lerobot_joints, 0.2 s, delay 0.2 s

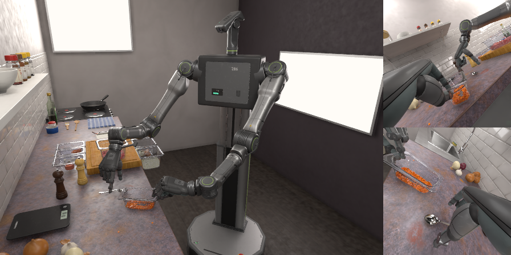R joints 21 27 87 34 -70 -11, 687 -394 52, 0 -1 -100, 97 26 0, 70, tips 18 -4 149, 17 115 150, 8 52 88, -11 47 79, -26 46 71. L joints 42 -7 36 89 -56 -99, 719 -143 63, 17 -69 -71, -24 67 -71, 0, tips 18 -45 147, 19 -65 149, 7 -53 74, -12 -51 67, -26 -50 60. Torso joints 942. Camera 1582 399 722, -87 -37 -32, -39 92 0
{"right_j1.pos": 20.6, "right_j2.pos": 26.9, "right_j3.pos": 86.5, "right_j4.pos": 33.7, "right_j5.pos": -69.9, "right_j6.pos": -10.6, "right_grip.pos": 61, "right_thumb_x.pos": 17.6, "right_thumb_y.pos": -3.8, "right_thumb_z.pos": 149.2, "right_index_x.pos": 16.9, "right_index_y.pos": 115.2, "right_index_z.pos": 150.0, "right_middle_x.pos": 7.6, "right_middle_y.pos": 52.0, "right_middle_z.pos": 87.9, "right_ring_x.pos": -11.5, "right_ring_y.pos": 47.5, "right_ring_z.pos": 78.9, "right_little_x.pos": -25.5, "right_little_y.pos": 46.5, "right_little_z.pos": 70.5, "left_j1.pos": 42.4, "left_j2.pos": -7.0, "left_j3.pos": 35.6, "left_j4.pos": 88.8, "left_j5.pos": -56.3, "left_j6.pos": -99.1, "left_grip.pos": 0, "left_thumb_x.pos": 18.3, "left_thumb_y.pos": -45.0, "left_thumb_z.pos": 147.5, "left_index_x.pos": 19.3, "left_index_y.pos": -65.1, "left_index_z.pos": 149.2, "left_middle_x.pos": 7.4, "left_middle_y.pos": -53.3, "left_middle_z.pos": 74.4, "left_ring_x.pos": -11.8, "left_ring_y.pos": -51.1, "left_ring_z.pos": 66.6, "left_little_x.pos": -26.0, "left_little_y.pos": -49.5, "left_little_z.pos": 60.5, "t1.pos": 941.9}

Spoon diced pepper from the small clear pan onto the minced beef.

{"right_j1.pos": 20.6, "right_j2.pos": 26.9, "right_j3.pos": 86.5, "right_j4.pos": 33.7, "right_j5.pos": -69.9, "right_j6.pos": -10.6, "right_grip.pos": 72, "right_thumb_x.pos": 18.1, "right_thumb_y.pos": -12.5, "right_thumb_z.pos": 146.6, "right_index_x.pos": 17.9, "right_index_y.pos": 124.3, "right_index_z.pos": 148.1, "right_middle_x.pos": 7.6, "right_middle_y.pos": 51.9, "right_middle_z.pos": 87.6, "right_ring_x.pos": -11.5, "right_ring_y.pos": 47.4, "right_ring_z.pos": 79.0, "right_little_x.pos": -25.3, "right_little_y.pos": 46.5, "right_little_z.pos": 70.6, "left_j1.pos": 42.4, "left_j2.pos": -7.0, "left_j3.pos": 35.5, "left_j4.pos": 89.0, "left_j5.pos": -56.3, "left_j6.pos": -99.3, "left_grip.pos": 0, "left_thumb_x.pos": 19.9, "left_thumb_y.pos": -53.1, "left_thumb_z.pos": 145.2, "left_index_x.pos": 21.5, "left_index_y.pos": -54.1, "left_index_z.pos": 145.1, "left_middle_x.pos": 7.3, "left_middle_y.pos": -52.9, "left_middle_z.pos": 75.1, "left_ring_x.pos": -12.1, "left_ring_y.pos": -50.6, "left_ring_z.pos": 66.8, "left_little_x.pos": -25.2, "left_little_y.pos": -48.7, "left_little_z.pos": 60.9, "t1.pos": 941.8}
